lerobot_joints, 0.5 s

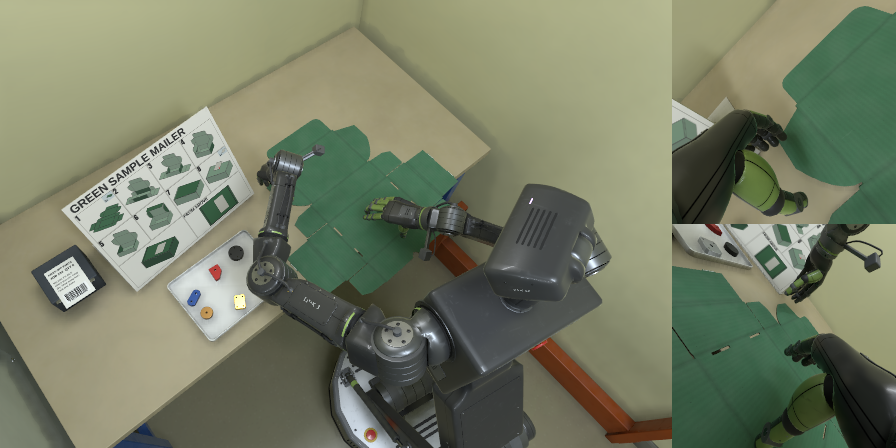R joints 13 25 -46 129 7 -70 18, 385 -28 60, 25 5 -97, 77 60 23, 96, tips 15 -12 123, 21 106 124, 4 106 125, -13 107 122, -28 104 102. L joints 64 27 -66 68 48 -73 45, 616 177 61, -22 -5 -98, -97 -10 22, 70, tips 15 -5 124, 21 -89 125, 4 -89 125, -12 -90 122, -28 -92 108. Torso joints 439. Base. Camera -31 475 1280, 35 -28 -89, -48 -87 8
{"right_j1.pos": 12.5, "right_j2.pos": 25.2, "right_j3.pos": -46.0, "right_j4.pos": 128.9, "right_j5.pos": 6.8, "right_j6.pos": -70.3, "right_j7.pos": 18.4, "right_grip.pos": 100, "right_thumb_x.pos": 15.0, "right_thumb_y.pos": -12.3, "right_thumb_z.pos": 123.0, "right_index_x.pos": 21.3, "right_index_y.pos": 105.9, "right_index_z.pos": 124.2, "right_middle_x.pos": 4.0, "right_middle_y.pos": 106.3, "right_middle_z.pos": 125.3, "right_ring_x.pos": -12.5, "right_ring_y.pos": 106.8, "right_ring_z.pos": 121.6, "right_little_x.pos": -28.2, "right_little_y.pos": 104.4, "right_little_z.pos": 102.2, "left_j1.pos": 63.8, "left_j2.pos": 27.1, "left_j3.pos": -65.6, "left_j4.pos": 68.3, "left_j5.pos": 48.5, "left_j6.pos": -72.8, "left_j7.pos": 44.6, "left_grip.pos": 72, "left_thumb_x.pos": 15.1, "left_thumb_y.pos": -4.8, "left_thumb_z.pos": 124.3, "left_index_x.pos": 20.9, "left_index_y.pos": -89.4, "left_index_z.pos": 125.3, "left_middle_x.pos": 4.2, "left_middle_y.pos": -89.4, "left_middle_z.pos": 125.5, "left_ring_x.pos": -12.4, "left_ring_y.pos": -89.8, "left_ring_z.pos": 121.6, "left_little_x.pos": -28.0, "left_little_y.pos": -91.9, "left_little_z.pos": 108.2, "t1.pos": 438.7, "forward.pos": 0.0, "left.pos": 0.0, "turn_left.pos": 0.0}

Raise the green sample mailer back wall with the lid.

{"right_j1.pos": 12.5, "right_j2.pos": 25.2, "right_j3.pos": -46.1, "right_j4.pos": 129.0, "right_j5.pos": 6.7, "right_j6.pos": -70.3, "right_j7.pos": 18.5, "right_grip.pos": 100, "right_thumb_x.pos": 14.9, "right_thumb_y.pos": -11.9, "right_thumb_z.pos": 123.1, "right_index_x.pos": 21.2, "right_index_y.pos": 105.4, "right_index_z.pos": 124.9, "right_middle_x.pos": 3.9, "right_middle_y.pos": 106.2, "right_middle_z.pos": 125.3, "right_ring_x.pos": -12.6, "right_ring_y.pos": 106.7, "right_ring_z.pos": 121.6, "right_little_x.pos": -28.2, "right_little_y.pos": 104.3, "right_little_z.pos": 102.2, "left_j1.pos": 69.3, "left_j2.pos": 16.2, "left_j3.pos": -64.1, "left_j4.pos": 44.1, "left_j5.pos": 51.9, "left_j6.pos": -67.6, "left_j7.pos": 30.7, "left_grip.pos": 73, "left_thumb_x.pos": 15.2, "left_thumb_y.pos": -4.5, "left_thumb_z.pos": 124.3, "left_index_x.pos": 20.8, "left_index_y.pos": -89.6, "left_index_z.pos": 125.0, "left_middle_x.pos": 4.1, "left_middle_y.pos": -89.0, "left_middle_z.pos": 125.5, "left_ring_x.pos": -12.4, "left_ring_y.pos": -90.3, "left_ring_z.pos": 121.6, "left_little_x.pos": -28.0, "left_little_y.pos": -91.9, "left_little_z.pos": 108.2, "t1.pos": 438.7, "forward.pos": 0.0, "left.pos": 0.0, "turn_left.pos": 0.0}
